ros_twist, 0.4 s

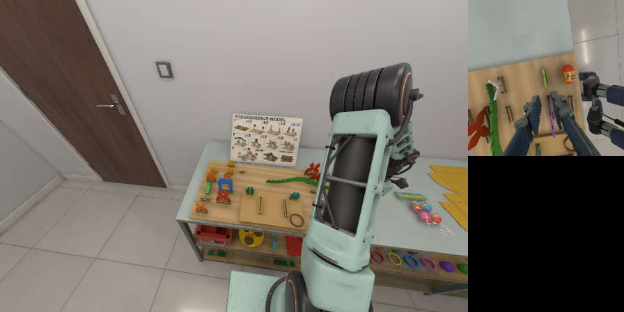R 407 -302 140, 0 0 -100, -100 -7 0, 22. Base. Camera 2 145 734, 73 9 -68, 12 -99 0

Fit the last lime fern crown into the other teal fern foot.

twist: {linear: {x: -0.009, y: -0.052, z: -0.035}, angular: {x: 0.01, y: -0.01, z: -0.16}}
gripper: {position: 0.022}
cmd_vel: {linear: {x: 0.000, y: 0.000}, angular: {z: 0.000}}
